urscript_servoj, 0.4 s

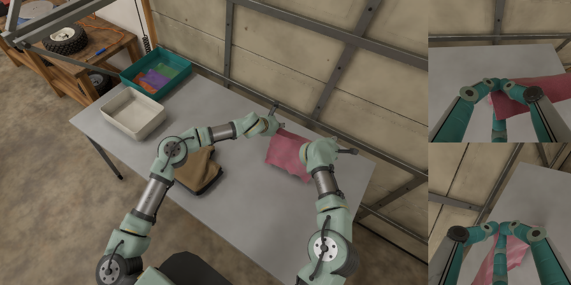R joints 116 4 -126 49 -111 64 39, 803 -111 1179, 75 -17 -64, -65 -1 -76, 0, tips 0 -9 145, 6 3 144, -5 4 144. L joints 107 18 -105 58 -110 52 -31, 805 110 1149, 75 -20 -63, 19 -85 49, 0, tips 0 7 148, 5 -2 148, -9 -6 149. Torso joints 372. Base. Camera 139 -50 1959, 45 33 -83, 59 -81 0
servoj([2.0242, 0.0618, -2.1909, 0.8603, -1.9311, 1.1177, 0.6803]) # right
rq_move(255) # right
set_thumb([0.000, -0.009, 0.145]) # right
set_index([0.006, 0.003, 0.144]) # right
set_middle([-0.005, 0.004, 0.144]) # right
servoj([1.8640, 0.3194, -1.8321, 1.0096, -1.9270, 0.9093, -0.5419]) # left
rq_move(255) # left
set_thumb([0.000, 0.007, 0.148]) # left
set_index([0.005, -0.002, 0.148]) # left
set_middle([-0.009, -0.006, 0.149]) # left
set_torso([0.372])
set_base([0.000, 0.000, 0.0000])

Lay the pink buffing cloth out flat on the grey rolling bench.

servoj([2.0870, 0.0979, -2.2239, 1.0616, -1.9619, 1.1871, 0.7894]) # right
set_thumb([0.000, -0.004, 0.142]) # right
set_index([-0.001, -0.001, 0.140]) # right
set_middle([0.000, 0.000, 0.140]) # right
servoj([1.8993, 0.3946, -1.8668, 1.2181, -1.9884, 0.9584, -0.4046]) # left
rq_move(251) # left
set_thumb([0.000, -0.007, 0.141]) # left
set_index([-0.009, 0.006, 0.139]) # left
set_middle([0.009, 0.005, 0.138]) # left
set_base([0.000, 0.000, -0.0001])
